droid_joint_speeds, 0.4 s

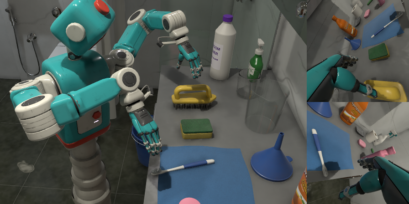R joints 116 17 -86 104 -106 93 -94, 356 20 135, 0 0 -100, 100 0 0, 63, tips 10 -8 81, 14 69 82, 3 70 83, -8 70 80, -19 69 68. L joints 74 129 -39 130 116 -69 12, 205 304 167, 0 0 -100, -100 0 0, 63, tips 10 8 81, 14 -69 82, 3 -70 83, -8 -70 80, -19 -69 68. Torso joints 323. Camera 789 -336 654, -62 53 -58, 65 76 1

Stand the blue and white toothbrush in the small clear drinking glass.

[0.00, 0.00, 0.00, 0.00, 0.00, 0.00, 0.00, 0.00, 0.000, 0.000, 0.000, 0.000, 0.000, 0.000, 0.000, 0.000, 0.000, 0.000, 0.000, 0.000, 0.000, 0.000, 0.000, 0.00, 0.00, 0.00, 0.00, 0.00, 0.00, 0.00, 0.24, 0.000, 0.003, -0.003, -0.008, 0.000, -0.004, 0.003, 0.097, -0.074, 0.003, 0.110, -0.074, 0.012, 0.105, -0.038, 0.000]
